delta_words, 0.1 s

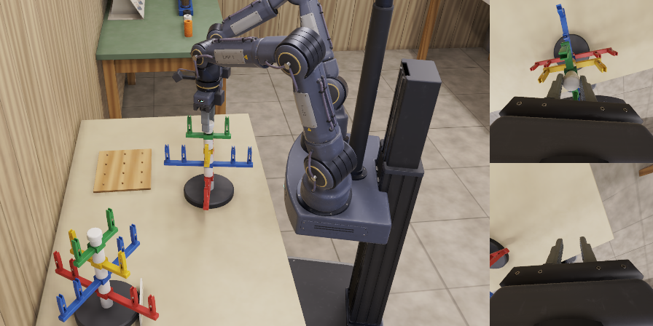R -71 919 1691, 0 100 0, 28 0 96, 33. L -82 815 1315, 0 100 -1, 28 1 96, 32. Base. Camera 1071, 2 59 81, 100 -3 0

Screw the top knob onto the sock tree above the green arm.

R right 0 L down 2 cw 28 close 10 B500500500
